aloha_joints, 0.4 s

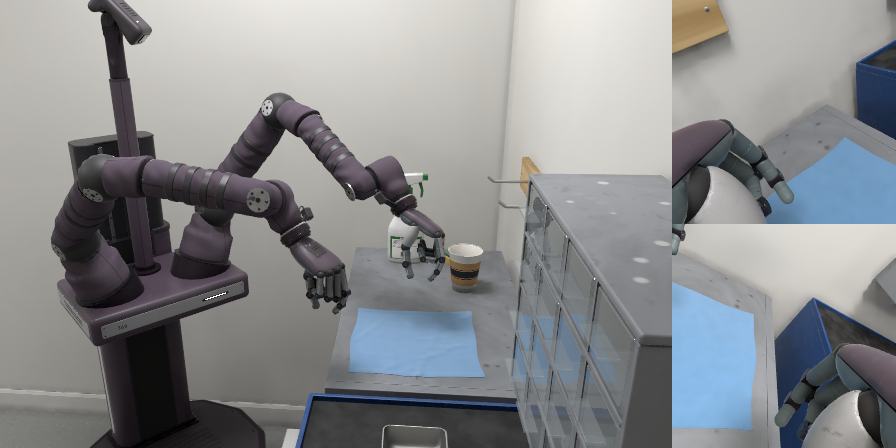R joints -14 49 22 64 129 -47 -153, 688 120 136, 1 1 -100, 94 34 1, 17, tips 15 19 139, 15 65 140, 6 35 80, -9 32 70, -22 32 62. L joints 8 23 0 94 -40 21 53, 716 372 142, 19 -27 -94, -86 -51 -2, 16, tips 15 -19 140, 15 -65 141, 7 -35 80, -9 -32 70, -22 -32 62. Torso joints 505. Camera 1589 -551 726, -74 58 -34, 62 78 -2
[0.138, 0.399, -0.008, 1.633, -0.705, 0.373, 0.927, 0.14, 0.015, -0.019, 0.140, 0.015, -0.065, 0.141, 0.007, -0.035, 0.080, -0.009, -0.032, 0.070, -0.022, -0.032, 0.062, -0.237, 0.861, 0.390, 1.125, 2.257, -0.812, -2.668, 0.15, 0.015, 0.019, 0.139, 0.015, 0.065, 0.140, 0.006, 0.035, 0.080, -0.009, 0.032, 0.070, -0.022, 0.032, 0.062, 0.505]

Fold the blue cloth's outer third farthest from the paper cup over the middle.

[0.068, 0.718, -0.048, 1.244, -0.705, 0.435, 1.122, 0.15, 0.015, -0.018, 0.140, 0.014, -0.065, 0.141, 0.007, -0.035, 0.080, -0.009, -0.032, 0.070, -0.022, -0.032, 0.062, -0.224, 1.014, 0.430, 0.951, 2.283, -0.806, -2.841, 0.15, 0.014, 0.018, 0.139, 0.015, 0.066, 0.140, 0.006, 0.035, 0.079, -0.009, 0.033, 0.070, -0.022, 0.032, 0.063, 0.505]
